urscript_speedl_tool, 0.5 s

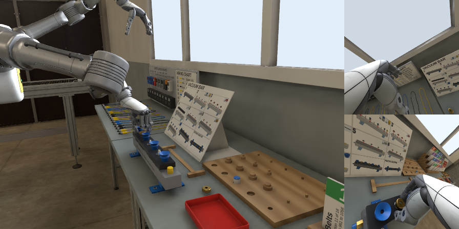R -139 320 1019, 0 100 0, 88 0 -48, 21, tips 14 24 134, 16 76 135, 7 47 80, -11 43 71. L -159 -91 1338, 0 100 0, -84 0 -54, 104, tips 9 10 133, 25 -112 135, 6 -113 135, -11 -113 131. Camera 415, -1 24 97, 100 5 0

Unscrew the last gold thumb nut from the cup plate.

speedl(in_tool([0.000, 0.000, 0.001, -0.01, 0.00, 0.01]), a=5) # right
rq_move(219) # right
set_thumb([0.002, 0.010, 0.000]) # right
set_index([0.000, -0.005, 0.000]) # right
set_middle([0.000, 0.000, 0.000]) # right
set_ring([0.000, 0.000, 0.000]) # right
speedl(in_tool([0.000, 0.000, 0.000, 0.00, 0.00, 0.00]), a=5) # left
rq_move(0) # left
set_thumb([0.000, 0.000, 0.000]) # left
set_index([0.000, 0.000, 0.000]) # left
set_middle([0.000, 0.000, 0.000]) # left
set_ring([0.000, 0.000, 0.000]) # left
